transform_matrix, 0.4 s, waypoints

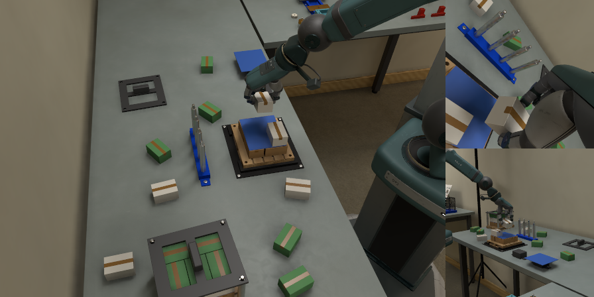R 238 -381 138, -24 -14 -96, 73 -67 -9, 22, tips 15 20 125, 15 70 125, 7 45 63. Base. Camera 827 124 769, -46 -51 -72, -74 67 -1
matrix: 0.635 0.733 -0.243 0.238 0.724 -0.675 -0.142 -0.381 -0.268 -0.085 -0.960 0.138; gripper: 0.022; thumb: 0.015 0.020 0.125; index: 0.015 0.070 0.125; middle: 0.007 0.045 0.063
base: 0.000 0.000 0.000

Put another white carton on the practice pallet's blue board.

matrix: 0.678 0.691 -0.250 0.214 0.689 -0.716 -0.111 -0.373 -0.256 -0.097 -0.962 0.124; gripper: 0.007; thumb: 0.016 0.032 0.123; index: 0.016 0.058 0.123
